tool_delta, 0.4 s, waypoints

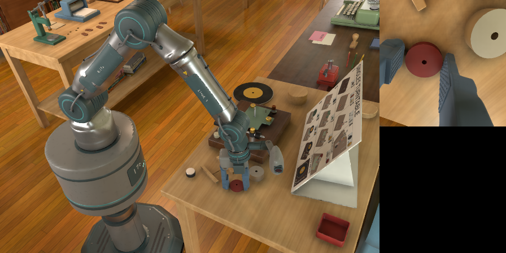R 89 863 727, 10 99 -2, 98 -11 -17, 49. Base. Camera 876, -7 63 77, 99 10 0

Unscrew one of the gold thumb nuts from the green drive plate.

R502500500500500499500 B500499500
